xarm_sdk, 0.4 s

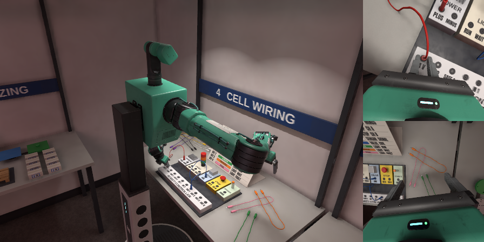R 434 -456 337, 34 8 -94, 22 -98 0, 110. L 211 191 63, 49 14 -86, 27 -96 0, 20. Base. Camera -508 -1103 1089, 50 76 -42, 83 -55 -1
right.set_servo_cartesian([434.5, -456.1, 337.4, -180.0, -20.6, 12.7])
right.set_gripper_position(850)
left.set_servo_cartesian([211.0, 191.0, 63.0, -179.9, -30.6, 15.8])
left.set_gripper_position(152)
base.move(0.0, 0.0, 0.0)

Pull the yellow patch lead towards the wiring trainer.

right.set_servo_cartesian([434.5, -455.9, 337.3, -180.0, -20.6, 12.7])
left.set_servo_cartesian([193.7, 186.1, 100.2, -179.9, -30.6, 15.8])
left.set_gripper_position(199)
base.move(-0.1, 0.1, 0.0)
